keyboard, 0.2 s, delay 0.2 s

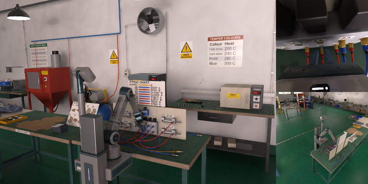R 30 742 2229, 25 88 41, 86 0 -51, 23. Base. Camera 1625, 0 16 99, 100 3 0

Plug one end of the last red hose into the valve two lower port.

> a4 f1 s8 q1 z3
